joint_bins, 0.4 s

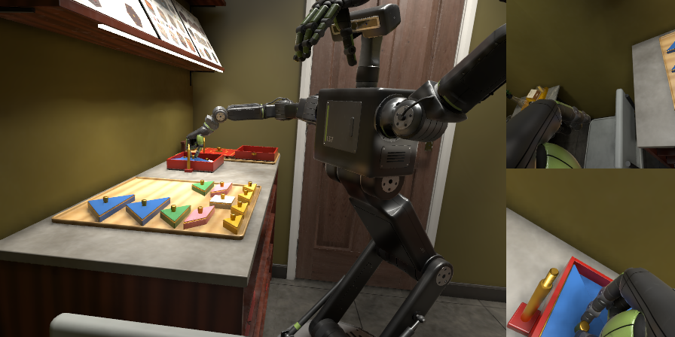R joints 102 99 -107 85 77 -46 27, 402 -656 927, 9 6 -99, 83 -55 4, 1, tips 17 36 124, 18 58 125, 7 45 63, -10 43 56, -22 42 51. L joints 7 130 38 113 122 -78 43, 342 253 1276, 0 0 -100, -100 0 0, 96, tips 15 12 123, 21 -106 124, 4 -106 125, -13 -107 122, -28 -104 102. Torso joints 401. Base. Camera 705 789 1196, -38 -90 -22, -93 38 4

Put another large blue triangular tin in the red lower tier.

124 127 124 127 128 135 130 0 128 128 128 128 128 128 128 128 128 128 128 128 128 128 128 128 128 128 128 128 128 128 255 128 128 128 128 128 128 128 128 128 128 128 128 128 128 128 128 128 128 128
